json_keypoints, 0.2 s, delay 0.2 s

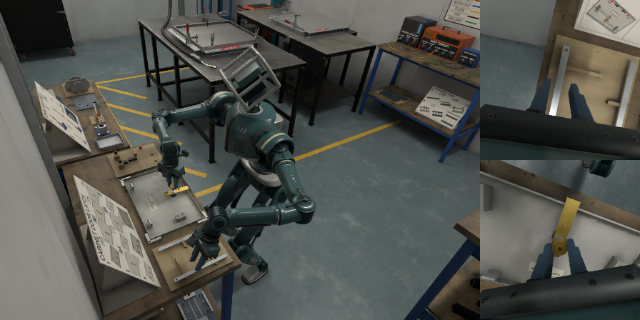R 436 -4 67, 0 0 -100, -50 86 0, 24. L 534 408 67, 41 -1 -91, -2 -100 0, 31. Base. Camera 813 1014 1055, -46 -64 -62, -83 55 5
{"right": {"points": [435.9, -4.2, 186.7, 447.0, -22.8, 66.7, 425.0, 15.0, 66.7]}, "left": {"points": [484.4, 409.7, 176.6, 533.2, 382.7, 67.3, 534.3, 433.9, 67.1]}, "base": [0.0, 0.0, 0.000]}

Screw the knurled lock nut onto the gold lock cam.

{"right": {"points": [435.7, -5.3, 178.4, 441.0, -13.9, 58.4, 430.6, 3.9, 58.4]}, "left": {"points": [484.4, 409.7, 176.5, 533.3, 382.6, 67.3, 534.4, 433.8, 67.1]}, "base": [-0.2, 0.0, 0.000]}
